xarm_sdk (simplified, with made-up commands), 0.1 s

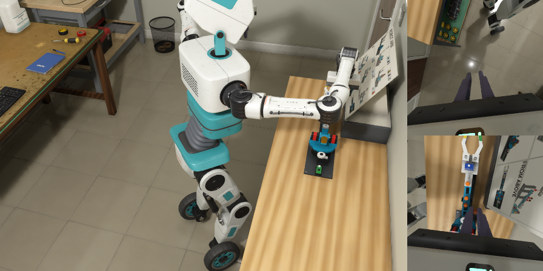R 511 -249 1008, 0 0 -100, 77 -64 0, 12. L 398 419 1063, 0 0 -100, -99 16 0, 23. Base. Camera -533 -1307 2110, 27 69 -67, 92 -40 -4
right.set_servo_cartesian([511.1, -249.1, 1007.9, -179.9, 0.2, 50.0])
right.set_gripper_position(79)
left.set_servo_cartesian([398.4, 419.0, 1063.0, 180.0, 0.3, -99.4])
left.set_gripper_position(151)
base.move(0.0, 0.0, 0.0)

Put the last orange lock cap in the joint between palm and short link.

right.set_servo_cartesian([532.3, -196.7, 1016.9, -180.1, -0.2, 50.0])
right.set_gripper_position(0)
left.set_servo_cartesian([398.4, 419.1, 1062.8, 180.0, 0.2, -99.4])
